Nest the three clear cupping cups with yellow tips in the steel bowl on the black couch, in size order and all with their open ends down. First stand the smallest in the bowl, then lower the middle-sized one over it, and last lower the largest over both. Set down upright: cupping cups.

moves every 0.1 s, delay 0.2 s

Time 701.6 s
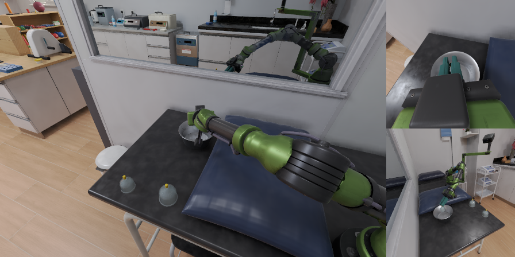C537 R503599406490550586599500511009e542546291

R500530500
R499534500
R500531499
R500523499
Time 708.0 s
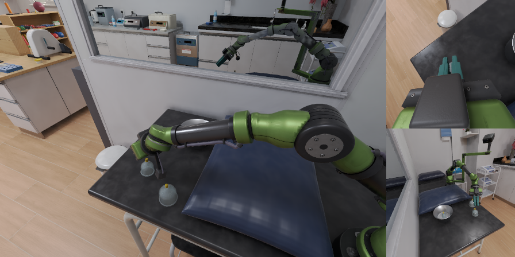C537 R456603361456572554577500564010e551537304

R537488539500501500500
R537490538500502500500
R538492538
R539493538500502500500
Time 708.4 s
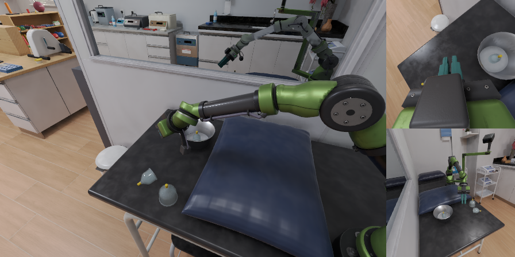C537 R475596380457572555578500562006e564527313

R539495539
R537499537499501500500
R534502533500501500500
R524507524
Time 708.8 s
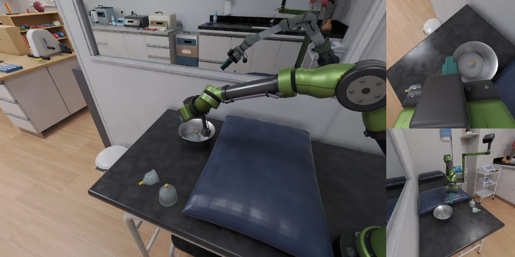C537 R490594395458572556580500560000e572525319

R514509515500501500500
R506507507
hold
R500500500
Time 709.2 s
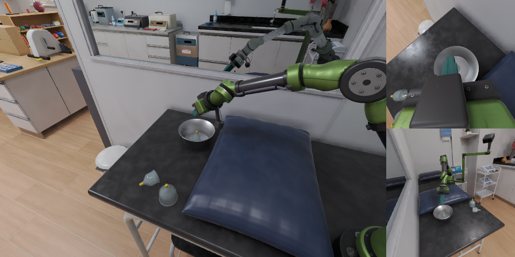C537 R501596406458572556581501559000e578525325

hold
R499500498500499499520
R493500490503496495500e497499496
R486500481506493492500
R478501470508489488500
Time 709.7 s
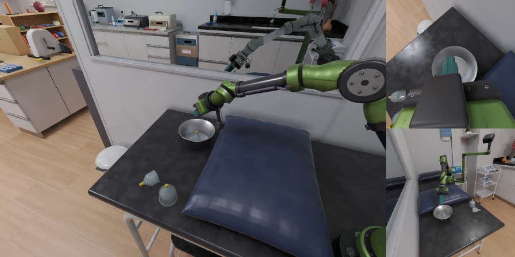C537 R501597406459572556580500560000e578526326

R474502463510486484500
R472503460510484482500
R472503460510484481500
R472505460510484481500
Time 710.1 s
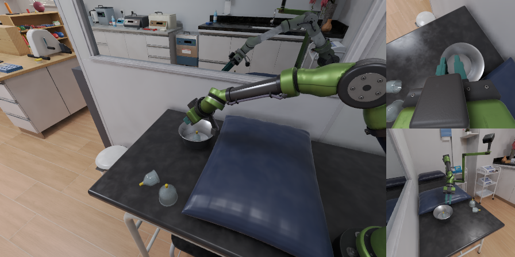C537 R492597394463572558568479570020e571525318

R472506460509484482500
R472507460509484482500
R471507459509484481500
R472510459508484481500
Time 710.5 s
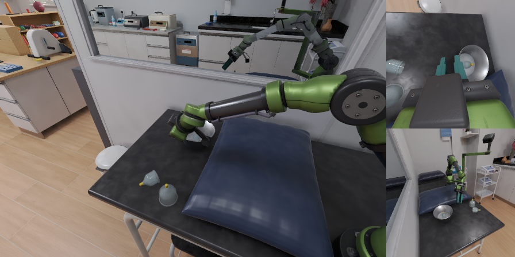C537 R480599376469574560538452579020e562527310

R473511460507484481500
R474513461507484481500
R474515461506484481500
R475519462506484481500
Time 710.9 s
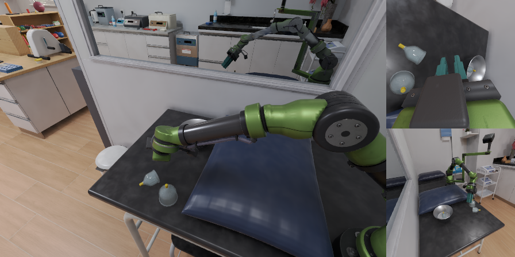C537 R466604356476574563497435576020e549537300

R476523464505485482500
R480528470504487485500
R485529477503490489500
R491525487502494494500e491528498
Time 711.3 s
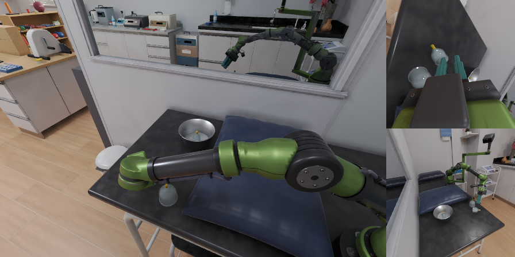C537 R456612341482575564466434567020e541549294

R495519495
R498510500500499499500
hold
hold
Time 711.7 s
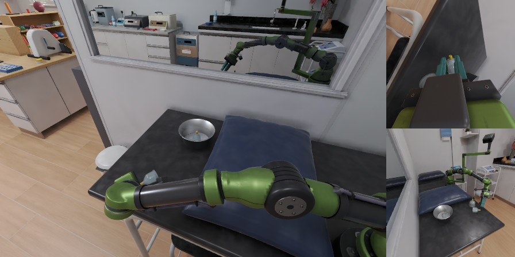C537 R452623335484575565452437561020e537561292

hold
R499505507500502502500
R497511513499503503500
R497513513
R497510510
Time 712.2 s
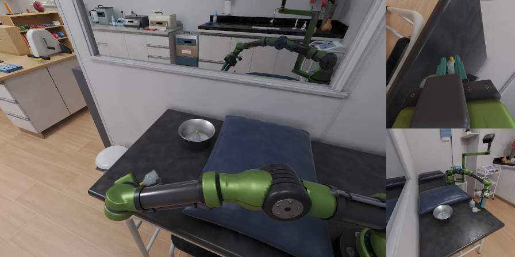C537 R452624336484575565453437561020e536563292

R498507506
R499504503
hold
hold
